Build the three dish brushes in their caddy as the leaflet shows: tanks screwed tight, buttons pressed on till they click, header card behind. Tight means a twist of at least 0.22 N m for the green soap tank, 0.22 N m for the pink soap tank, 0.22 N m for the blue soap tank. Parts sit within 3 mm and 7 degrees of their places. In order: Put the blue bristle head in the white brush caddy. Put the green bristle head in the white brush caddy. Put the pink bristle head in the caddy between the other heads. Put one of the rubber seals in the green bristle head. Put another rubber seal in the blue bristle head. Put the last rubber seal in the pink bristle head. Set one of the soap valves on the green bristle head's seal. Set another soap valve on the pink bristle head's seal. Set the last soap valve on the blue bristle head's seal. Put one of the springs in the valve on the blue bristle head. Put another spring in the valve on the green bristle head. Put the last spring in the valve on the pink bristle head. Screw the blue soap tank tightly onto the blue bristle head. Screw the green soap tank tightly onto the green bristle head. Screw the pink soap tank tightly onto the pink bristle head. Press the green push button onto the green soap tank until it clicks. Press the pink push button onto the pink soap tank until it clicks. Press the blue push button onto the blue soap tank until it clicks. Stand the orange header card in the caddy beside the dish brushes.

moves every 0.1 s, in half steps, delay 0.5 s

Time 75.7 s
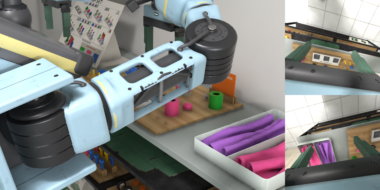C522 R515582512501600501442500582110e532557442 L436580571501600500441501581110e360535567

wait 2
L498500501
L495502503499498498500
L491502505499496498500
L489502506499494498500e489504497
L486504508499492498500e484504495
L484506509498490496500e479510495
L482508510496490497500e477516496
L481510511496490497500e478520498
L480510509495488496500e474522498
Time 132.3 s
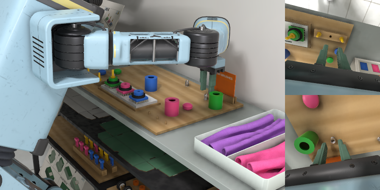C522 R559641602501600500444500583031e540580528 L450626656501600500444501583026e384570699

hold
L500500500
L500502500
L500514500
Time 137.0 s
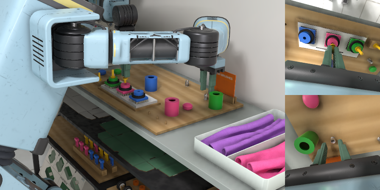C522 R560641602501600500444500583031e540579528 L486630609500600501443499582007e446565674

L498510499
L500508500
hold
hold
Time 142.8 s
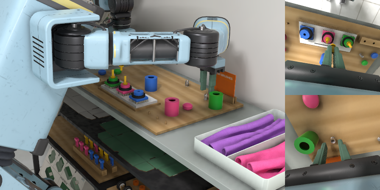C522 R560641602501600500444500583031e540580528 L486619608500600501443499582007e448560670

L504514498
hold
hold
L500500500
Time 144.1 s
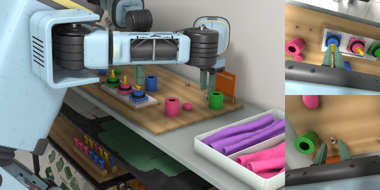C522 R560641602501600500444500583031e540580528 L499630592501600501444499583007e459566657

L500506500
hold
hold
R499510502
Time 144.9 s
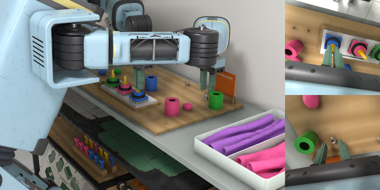C522 R560641602501600500444500583031e540580528 L498634592501600501443500582007e459568657

R499512502
R500504500
R500502500
R501500498501500498488 L500500500500500500515
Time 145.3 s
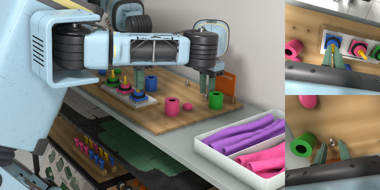C522 R559645603501600500444500583031e540582528 L498634592501600501443500582007e459568657

R500500500
hold
hold
hold
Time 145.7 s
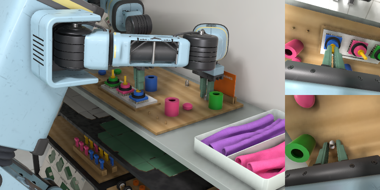C522 R559647603501600500444500583022e540583528 L498634592501600501443500583007e459568657

hold
R500498500 L500496500
R496490499 L500478500
R491482499 L499458504500500500509
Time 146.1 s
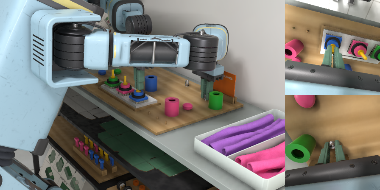C522 R559647603501600501444500583014e540583528 L498634592501600501443500583009e459568657

R489476498 L492444522e484462520
R485476497 L482442544
R472478495499500502500 L472464568
R458476493 L465494585
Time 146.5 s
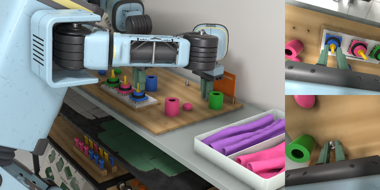C522 R559647603501600501444500583014e540583528 L498633592500600501443499582022e459567657

R452480492 L464516592
R448478491 L464520592e436512568
R430470486 L464524592e433510563
R409464484 L463528589e431514557
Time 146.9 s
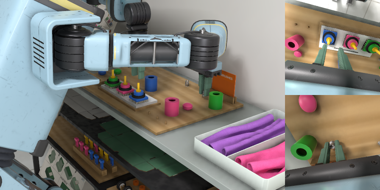C522 R556642602501600501443500583014e541581526 L496622598501600501444500583031e452560665

R399464481e501482488 L462530590e428518555
R397466480e499480494 L464528592500502500500e423518552
R400466482e498478503 L466528588e423516544
R397474480e499484512 L464534587e423520537
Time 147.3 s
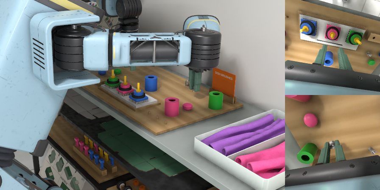C522 R545637600501600501444500583014e541578522 L488624618501600501444500583031e438563680

R400472482501500503500 L467530584
R409478484 L471530574
R436494490 L480530550
R463508494 L490528525
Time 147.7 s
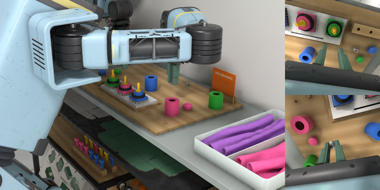C522 R523629596501600501444500583014e541574521 L480631638501600500444500583031e421567692

R483510496 L498516511
L501504503
hold
hold
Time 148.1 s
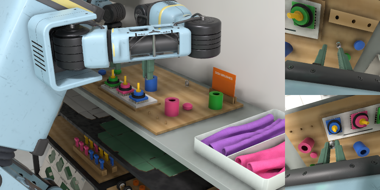C522 R503624592501600501443499582014e541571525 L473637655501600500444501583031e408571697

R499502502 L500500500
R499506502
R499510502
R499510502
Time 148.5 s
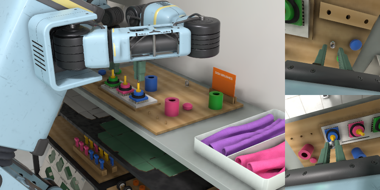C522 R499626592500600501444499583014e541572526 L473640657501600500444500583031e407572697

R500510500
R500512500
R500512500
R500510500
R500510500
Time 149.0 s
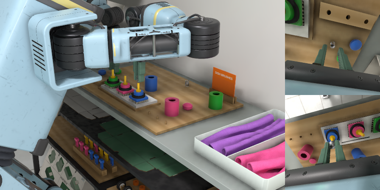C522 R499627592500600501444499583014e540573527 L473640657501600500444500583031e407572697

R500510500
R500510500
R500510500
R500510500
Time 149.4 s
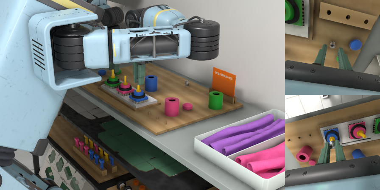C522 R499630592500600501444499583014e540575527 L473640657501600500444500583031e407572697

R500510500
R500510500
R500508500
hold
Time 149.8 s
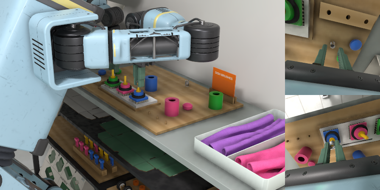C522 R499632592500600501444499583014e540576527 L473640657501600500444500583031e407572697

hold
hold
hold
hold
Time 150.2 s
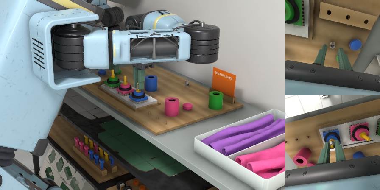C522 R499634592500600501444499583014e540577527 L473640657501600500444500583031e407572697

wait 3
L500510500
L498522499
L498528499
L498526499500500500491
L500520500
L500512500
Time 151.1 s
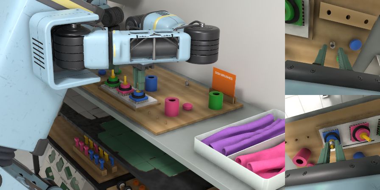C522 R499634592500600501444499583014e540577527 L473641657501600500444500583031e407573697

L500506500
hold
hold
R500500500500500500514 L500500500500500500488
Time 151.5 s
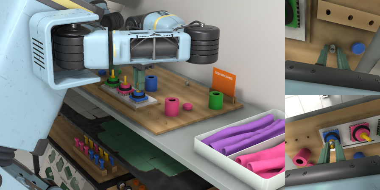C522 R499634592500600501444499583014e540577527 L473646657501600500444500583022e408576697

hold
hold
hold
R500496500 L501496498
R500478500 L501478496
